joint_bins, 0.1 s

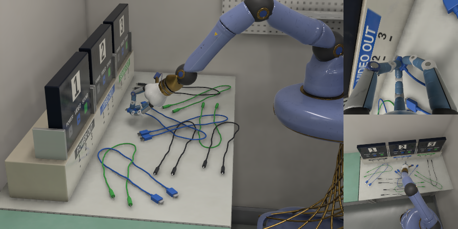R joints -34 55 -20 92 -121 15 -24, 727 132 853, 76 -15 -63, -62 11 -78, 10, tips 0 -7 141, 16 3 144, -16 4 144. Torso joints 524. Base. Camera 327 1836 1645, 14 -90 -42, -99 -16 1

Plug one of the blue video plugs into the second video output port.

140 128 141 124 107 127 130 0 128 128 128 128 128 128 128 128 128 128 128 128 128
